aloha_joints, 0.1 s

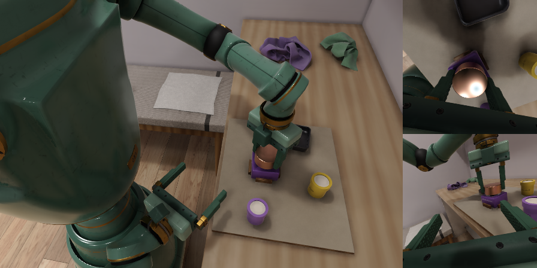R joints 28 47 -90 118 -93 -36 -43, 305 -15 75, 53 85 0, 85 -53 0, 110. L joints 58 20 -63 98 101 -130 -22, 456 78 72, 0 -1 -100, 72 -69 1, 56. Torso joints 311. Base. Camera 369 -338 601, -11 66 -74, 99 13 -4
[1.017, 0.353, -1.093, 1.718, 1.760, -2.270, -0.390, 0.51, 0.496, 0.828, -1.578, 2.054, -1.631, -0.634, -0.745, 1.00, 0.311, 0.000, 0.000, 0.000]

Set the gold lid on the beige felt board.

[1.037, 0.358, -1.116, 1.711, 1.773, -2.253, -0.224, 0.42, 0.496, 0.829, -1.578, 2.054, -1.631, -0.635, -0.745, 1.00, 0.312, 0.000, 0.000, 0.000]
